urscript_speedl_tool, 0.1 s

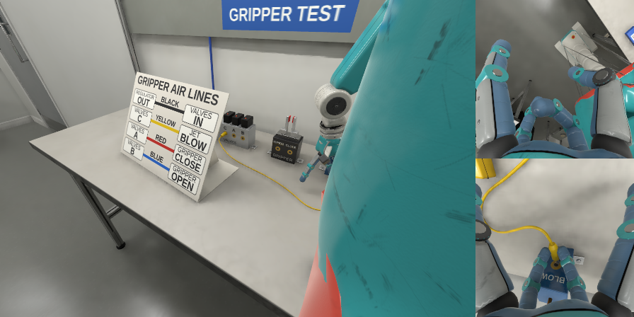R 279 357 438, 28 96 -4, -19 9 98, 95, tips 0 -95 109, 95 0 109, 0 14 128, -17 0 128. L -310 -193 56, 0 100 0, 54 0 84, 50, tips 0 32 123, 73 0 123, 0 -32 123, 17 0 79. Base. Head -57 35. Camera 412, 0 58 81, 100 0 0

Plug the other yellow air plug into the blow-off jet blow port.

speedl(in_tool([0.003, 0.007, -0.006, 0.03, 0.01, 0.26]), a=5) # right
rq_move(93) # right
set_thumb([0.000, 0.000, 0.000]) # right
set_index([0.000, 0.000, 0.000]) # right
set_middle([0.000, 0.000, 0.000]) # right
set_ring([0.000, 0.000, 0.000]) # right
speedl(in_tool([0.000, 0.000, 0.000, 0.00, 0.00, 0.00]), a=5) # left
rq_move(155) # left
set_thumb([0.000, 0.000, 0.000]) # left
set_index([0.000, 0.000, 0.000]) # left
set_middle([0.000, 0.000, 0.000]) # left
set_ring([0.000, 0.000, 0.000]) # left
set_base([0.000, 0.000, 0.00])
set_head([0.00, 0.00])
